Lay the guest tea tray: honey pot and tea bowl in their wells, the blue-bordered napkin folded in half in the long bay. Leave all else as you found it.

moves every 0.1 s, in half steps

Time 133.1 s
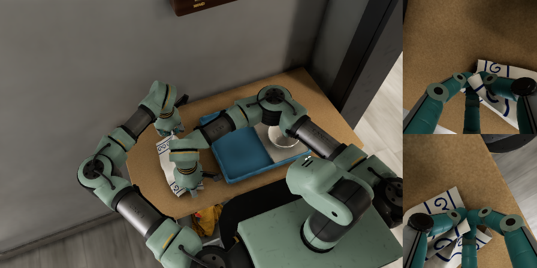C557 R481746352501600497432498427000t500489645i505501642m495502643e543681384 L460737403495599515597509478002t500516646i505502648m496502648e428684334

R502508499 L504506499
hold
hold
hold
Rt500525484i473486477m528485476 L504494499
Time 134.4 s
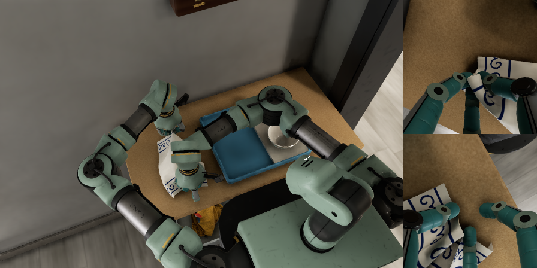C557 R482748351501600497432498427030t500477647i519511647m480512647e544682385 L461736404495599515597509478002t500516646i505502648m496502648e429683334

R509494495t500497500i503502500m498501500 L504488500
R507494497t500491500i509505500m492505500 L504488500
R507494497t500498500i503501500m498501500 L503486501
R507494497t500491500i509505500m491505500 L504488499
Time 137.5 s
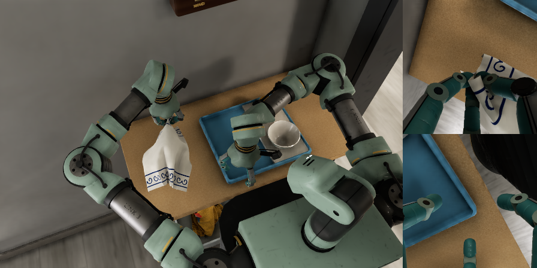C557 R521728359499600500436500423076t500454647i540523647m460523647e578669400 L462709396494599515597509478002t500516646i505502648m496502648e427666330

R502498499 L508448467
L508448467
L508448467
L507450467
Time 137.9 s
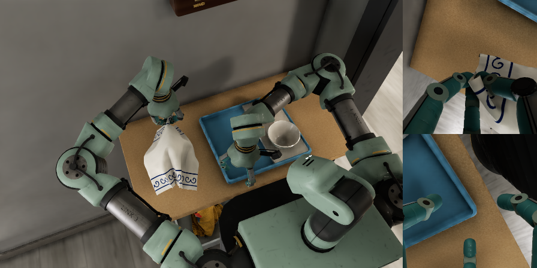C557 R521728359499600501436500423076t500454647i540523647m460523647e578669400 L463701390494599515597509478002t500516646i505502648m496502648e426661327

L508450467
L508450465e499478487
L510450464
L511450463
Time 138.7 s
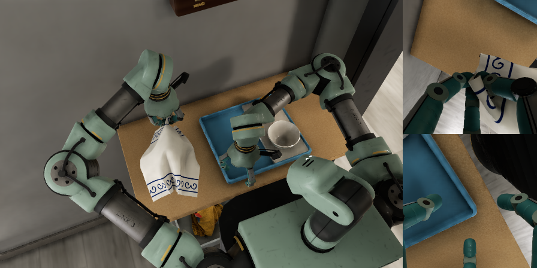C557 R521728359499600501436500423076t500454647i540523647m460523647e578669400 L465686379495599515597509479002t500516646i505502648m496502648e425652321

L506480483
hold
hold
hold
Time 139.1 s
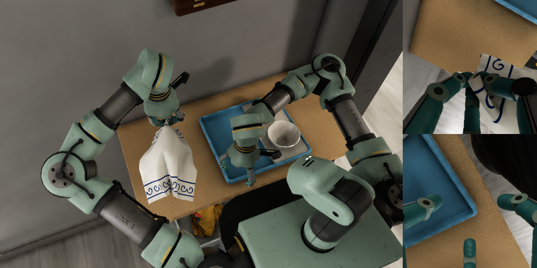C557 R521728359499600501436500423076t500454647i540523647m460523647e578669400 L466684377495599515597509478002t500516646i505502648m496502648e425650320

hold
hold
hold
hold
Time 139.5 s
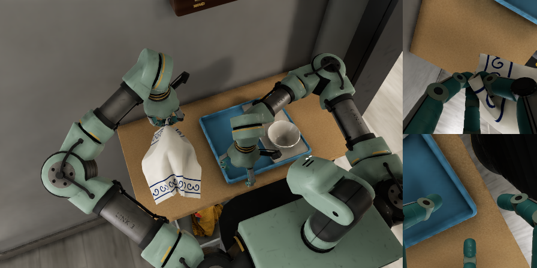C557 R521728359499600501436500423076t500454647i540523647m460523647e578669400 L466684377495599515597509478002t500516646i505502648m496502648e425650320

hold
hold
hold
hold
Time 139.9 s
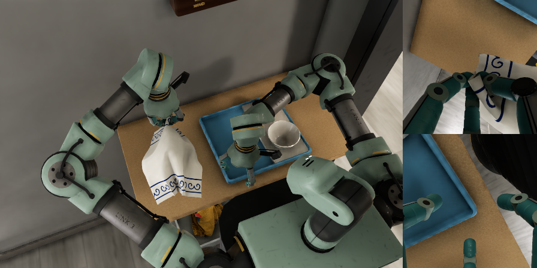C557 R521728359499600501436500423076t500454647i540523647m460523647e578669400 L466684377495599515597509478002t500516646i505502648m496502648e425650320

hold
hold
hold
hold
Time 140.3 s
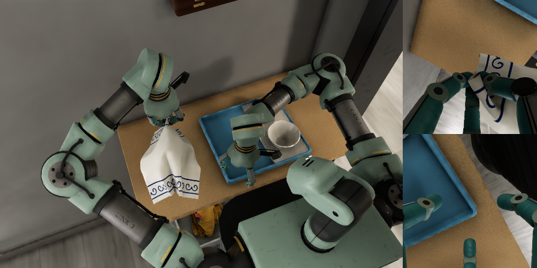C557 R521728359499600501436500423076t500454647i540523647m460523647e578669400 L466684377495599515597509478002t500516646i505502648m496502648e425650320

hold
hold
hold
hold
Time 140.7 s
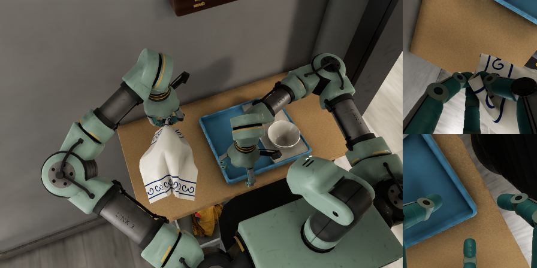C557 R521728359499600501436500423076t500454647i540523647m460523647e578669400 L466684377495599515597509478002t500516646i505502648m496502648e425650320

hold
hold
hold
hold
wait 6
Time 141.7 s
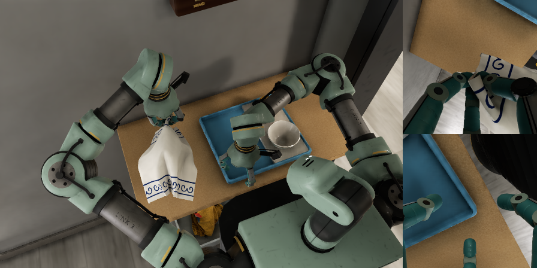C557 R521728359499600501436500423076t500454647i540523647m460523647e578669400 L466684377495599515597509478002t500516646i505502648m496502648e425650320

hold
hold
hold
hold
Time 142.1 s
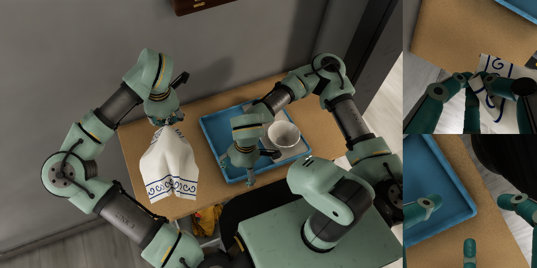C557 R521728359499600501436500423076t500454647i540523647m460523647e578669400 L466684377495599515597509478002t500516646i505502648m496502648e425650320

hold
hold
hold
hold
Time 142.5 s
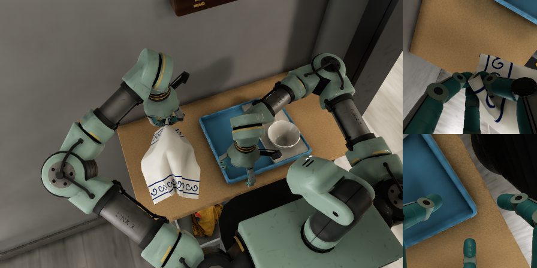C557 R521728359499600501436500423076t500454647i540523647m460523647e578669400 L466684377495599515597509478002t500516646i505502648m496502648e425650320

hold
hold
hold
hold
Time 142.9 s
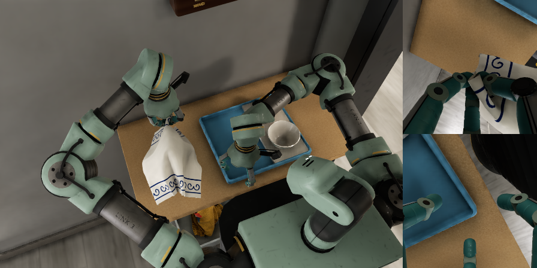C557 R521728359499600501436500423076t500454647i540523647m460523647e578669400 L466684377495599515597509478002t500516646i505502648m496502648e425650320

hold
hold
hold
hold
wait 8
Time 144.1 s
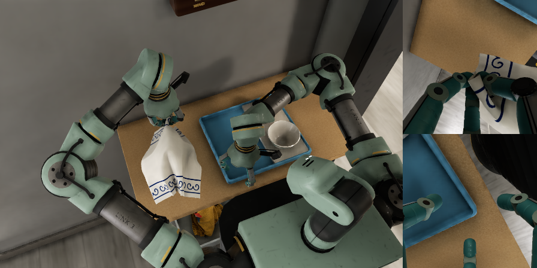C557 R521728359499600501436500423076t500454647i540523647m460523647e578669400 L466684377495599515597509478002t500516646i505502648m496502648e425650320

hold
hold
hold
hold
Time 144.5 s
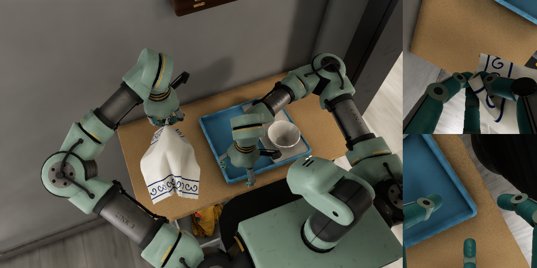C557 R521728359499600501436500423076t500454647i540523647m460523647e578669400 L466684377495599515597509478002t500516646i505502648m496502648e425650320

hold
hold
hold
hold
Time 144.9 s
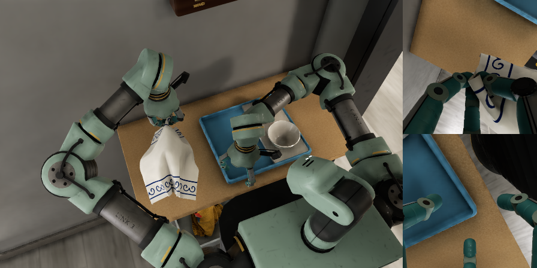C557 R521728359499600501436500423076t500454647i540523647m460523647e578669400 L466684377495599515597509478002t500516646i505502648m496502648e425650320

hold
hold
hold
hold
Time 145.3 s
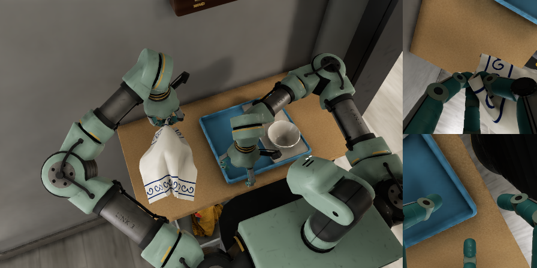C557 R521728359499600501436500423076t500454647i540523647m460523647e578669400 L466684377495599515597509478002t500516646i505502648m496502648e425650320

hold
hold
hold
hold
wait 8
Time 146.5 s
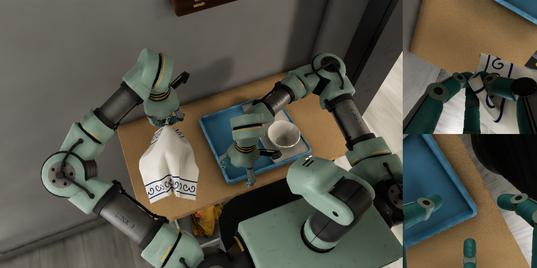C557 R521728359499600501436500423076t500454647i540523647m460523647e578669400 L466684377495599515597509478002t500516646i505502648m496502648e425650320

hold
hold
hold
hold
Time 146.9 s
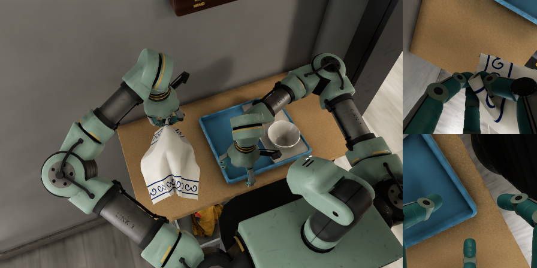C557 R521728359499600501436500423076t500454647i540523647m460523647e578669400 L466684377495599515597509478002t500516646i505502648m496502648e425650320

hold
hold
hold
hold
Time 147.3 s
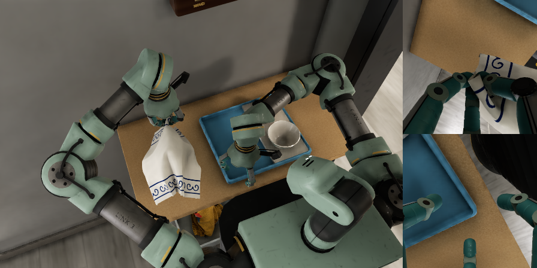C557 R521728359499600501436500423076t500454647i540523647m460523647e578669400 L466684377495599515597509478002t500516646i505502648m496502648e425650320

hold
hold
hold
hold
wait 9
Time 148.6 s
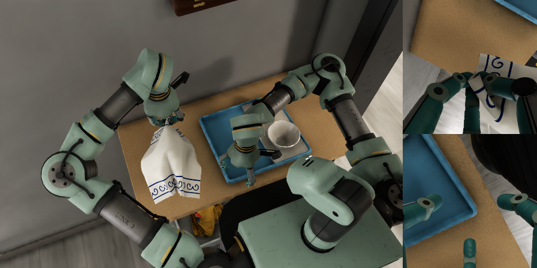C557 R521728359499600501436500423076t500454647i540523647m460523647e578669400 L466684377495599515597509478002t500516646i505502648m496502648e425650320

hold
hold
hold
hold
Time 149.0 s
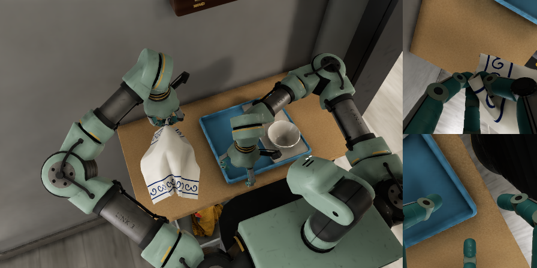C557 R521728359499600501436500423076t500454647i540523647m460523647e578669400 L466684377495599515597509478002t500516646i505502648m496502648e425650320

hold
hold
hold
hold
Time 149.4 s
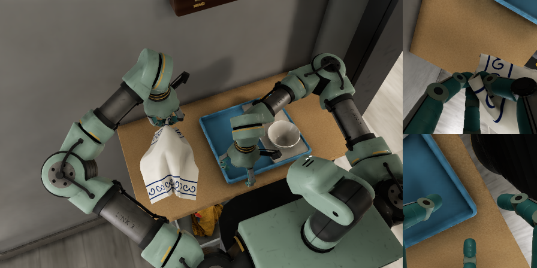C557 R521728359499600501436500423076t500454647i540523647m460523647e578669400 L466684377495599515597509478002t500516646i505502648m496502648e425650320

hold
hold
hold
hold
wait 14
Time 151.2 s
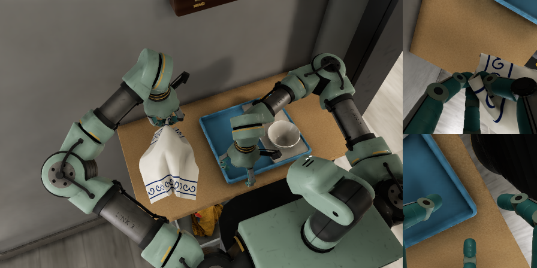C557 R521728359499600501436500423076t500454647i540523647m460523647e578669400 L466684377495599515597509478002t500516646i505502648m496502648e425650320

hold
hold
hold
hold
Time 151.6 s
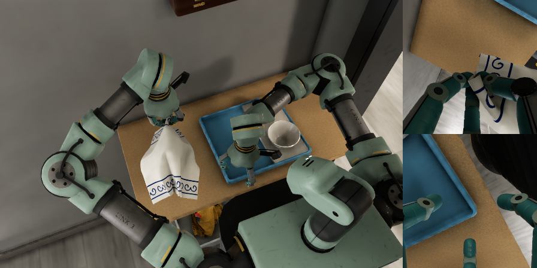C557 R521728359499600501436500423076t500454647i540523647m460523647e578669400 L466684377495599515597509478002t500516646i505502648m496502648e425650320

hold
hold
hold
hold
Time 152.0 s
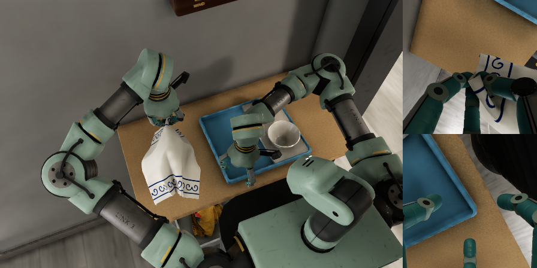C557 R521728359499600501436500423076t500454647i540523647m460523647e578669400 L466684377495599515597509478002t500516646i505502648m496502648e425650320

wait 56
L496502501500498500500
L485510506500496500500
L473524513500494500500
L463534515500492500500
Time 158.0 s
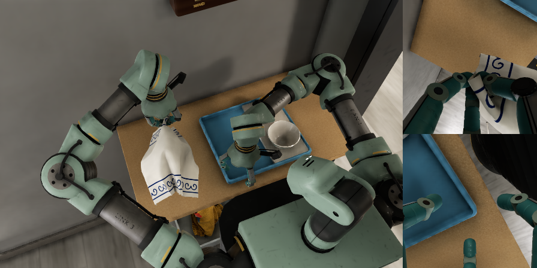C557 R521728359499600501436500423076t500454647i540523647m460523647e578669400 L463686379494599514598508481002t500516646i505502648m496502648e425652319

L457542517502492499500
L455546516502492499500
L459548516501492497500
L461548515501490497500
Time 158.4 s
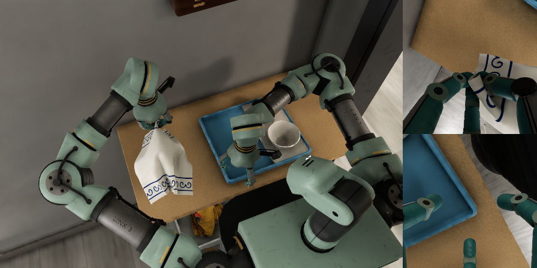C557 R521728359499600501436500423076t500454647i540523647m460523647e578669400 L455694382495599515599507485002t500516646i505502648m496502648e422657318

L465550516
L465550516500492500500
L467552515500492500500
L468552512500490500500
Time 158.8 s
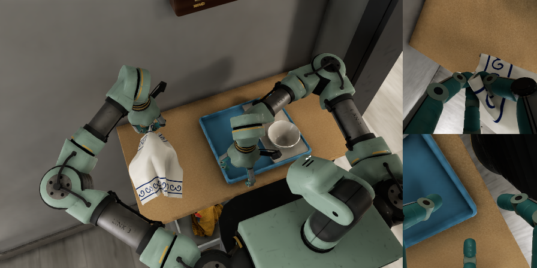C557 R521728359499600501436500423076t500454647i540523647m460523647e578669400 L449703384495599514599507490002t500516646i505502648m496502648e420663317

L473552513502492499500e492546501
L475554512502492499500
L477556511502492499500
L476556509500492500500
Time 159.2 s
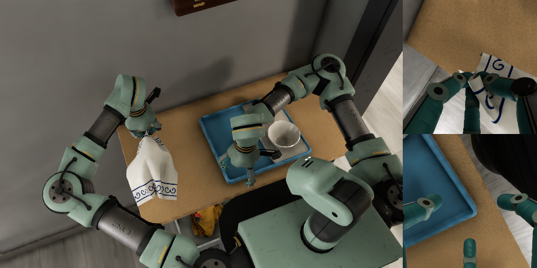C557 R521728359499600501436500423076t500454647i540523647m460523647e578669400 L445711386495599515600506494002t500516646i505502648m496502648e418670316

L478558509500492500500
L480560508500494500500
L481562507502494499500
L483562507502494499500
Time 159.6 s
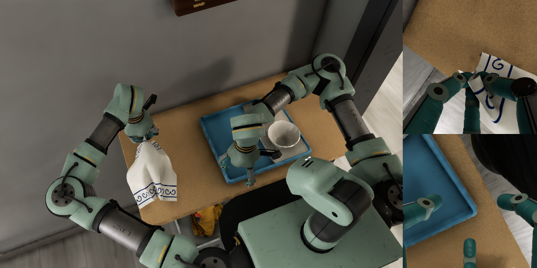C557 R521728359499600501436500423076t500454647i540523647m460523647e578669400 L441723388495599514600506498002t500516646i505502648m496502648e417676316

L487556505502494499500
L493544503
L496524501
L500510500
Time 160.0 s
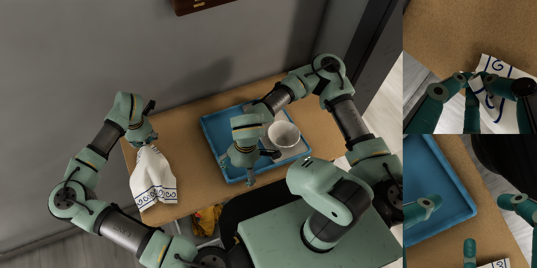C557 R521728359500600501436500423076t500454647i540523647m460523647e578669400 L439730389495599515600505501002t500516646i505502648m496502648e416681315

hold
hold
hold
L504496499
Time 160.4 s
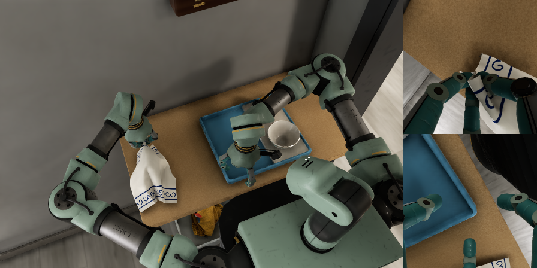C557 R521728359499600501436500423076t500454647i540523647m460523647e578669400 L439730389495599515600505501002t500516646i505502648m496502648e416681315

hold
hold
hold
hold
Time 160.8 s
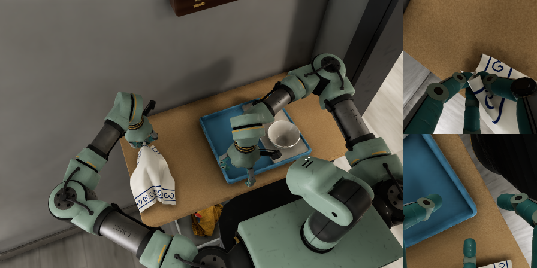C557 R521728359499600501436500423076t500454647i540523647m460523647e578669400 L439730389495599515600505501002t500516646i505502648m496502648e416681315

hold
hold
hold
hold
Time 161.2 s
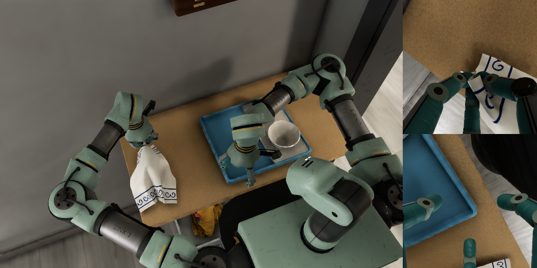C557 R521728359499600501436500423076t500454647i540523647m460523647e578669400 L439730389495599515600505501002t500516646i505502648m496502648e416681315

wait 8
L502502499
L501510502
L501518504498502501500
L503526507498504501500
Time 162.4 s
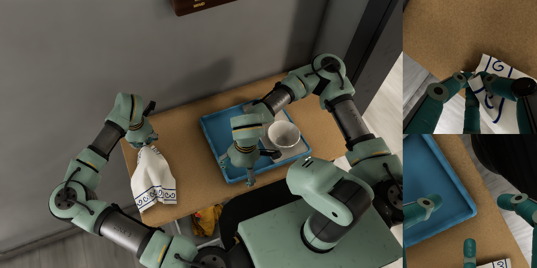C557 R521728359499600501436500423076t500454647i540523647m460523647e578669400 L439732389495599515600505500002t500516646i505502648m496502648e417682315

L504528509498506501500
L506528510500506500500
L511526513501508502500
L519524516501508502500
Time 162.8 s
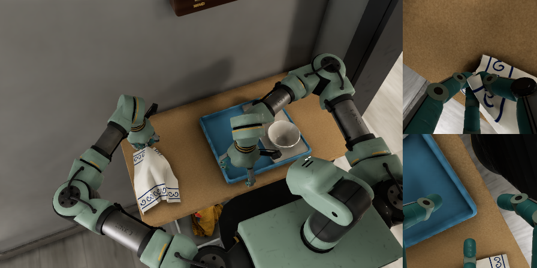C557 R521728359499600501436500423076t500454647i540523647m460523647e578669400 L439736391495599514600505498002t500516646i505502648m496502648e417685317

L522524519501510502500
L523524521499510503500
L517524517499510503500
L511522513499512503500
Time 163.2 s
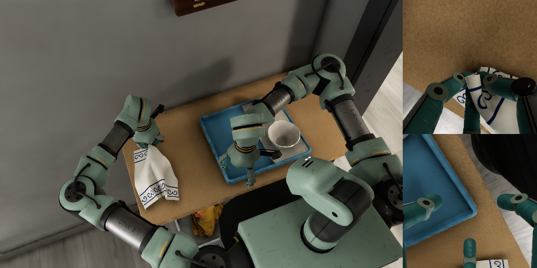C557 R521728359499600501436500423076t500454647i540523647m460523647e578669400 L442741394495599514599507492002t500516646i505502648m496502648e420687321

L501524508501512502500
L494524507501512502500
L489522504501510502500
L488518503500508500500
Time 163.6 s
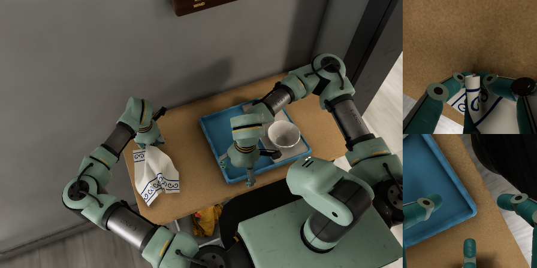C557 R521728359499600501436500423076t500454647i540523647m460523647e578669400 L442746396495599514599508485002t500516646i505502648m496502648e420689321

L494510500500506500500
hold
hold
hold
hold
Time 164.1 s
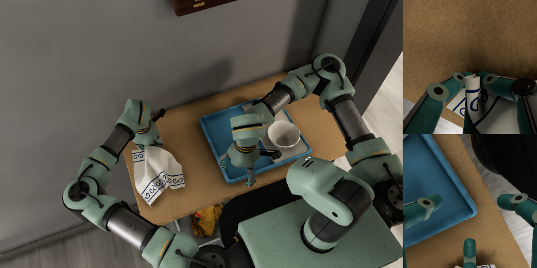C557 R521728359499600501436500423076t500454647i540523647m460523647e578669400 L441747396495599514598507482002t500516646i505502648m496502648e420689321

hold
L504490499
L504484499
L506472500
L508464499
